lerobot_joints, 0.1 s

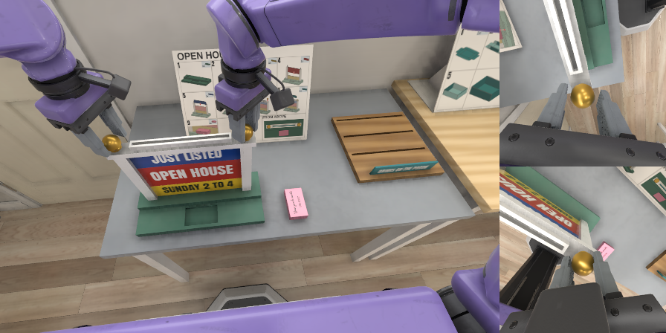R joints 156 4 40 97 137 80 157, 445 -31 1038, 0 0 -100, 71 -70 0, 31. L joints 165 35 24 111 -14 -87 125, 442 239 1041, 0 0 -100, -92 40 0, 44. Torso joints 680. Base. Head -6 56. Camera 120 -7 1383, 56 -6 -83, -10 -99 0
{"right_j1.pos": 155.6, "right_j2.pos": 4.1, "right_j3.pos": 40.1, "right_j4.pos": 97.2, "right_j5.pos": 137.4, "right_j6.pos": 79.6, "right_j7.pos": 156.6, "right_grip.pos": 33, "left_j1.pos": 165.2, "left_j2.pos": 34.7, "left_j3.pos": 24.4, "left_j4.pos": 111.2, "left_j5.pos": -14.0, "left_j6.pos": -87.2, "left_j7.pos": 125.0, "left_grip.pos": 47, "t1.pos": 679.5, "forward.pos": 0.0, "left.pos": 0.0, "turn_left.pos": 0.0, "pan.pos": -5.9, "tilt.pos": 56.0}

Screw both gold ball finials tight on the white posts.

{"right_j1.pos": 155.4, "right_j2.pos": 4.1, "right_j3.pos": 40.1, "right_j4.pos": 97.2, "right_j5.pos": 137.4, "right_j6.pos": 79.4, "right_j7.pos": 156.6, "right_grip.pos": 0, "left_j1.pos": 165.0, "left_j2.pos": 34.6, "left_j3.pos": 24.5, "left_j4.pos": 110.9, "left_j5.pos": -14.0, "left_j6.pos": -87.2, "left_j7.pos": 124.9, "left_grip.pos": 4, "t1.pos": 679.4, "forward.pos": 0.0, "left.pos": 0.0, "turn_left.pos": 0.0, "pan.pos": -5.9, "tilt.pos": 56.0}
